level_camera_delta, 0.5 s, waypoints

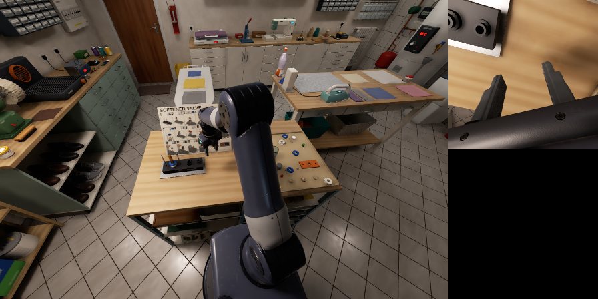R -68 602 518, 0 100 0, 76 0 64, 49. Base. Head -8 49. Camera 754, 0 75 66, 100 0 0

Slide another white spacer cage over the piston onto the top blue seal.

R677531510500548499500 B500500500 E499500
